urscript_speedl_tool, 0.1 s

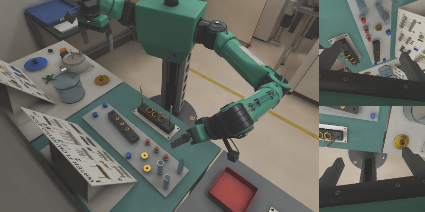R -239 467 741, 0 100 0, -91 0 42, 110. L 109 602 369, -47 86 19, -83 -36 -43, 110. Camera 826, 2 75 66, 100 -2 0

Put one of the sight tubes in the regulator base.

speedl(in_tool([0.000, 0.000, 0.000, 0.00, 0.00, 0.00]), a=5) # right
rq_move(0) # right
speedl(in_tool([-0.019, 0.129, 0.042, 0.48, 0.26, 0.24]), a=5) # left
rq_move(0) # left
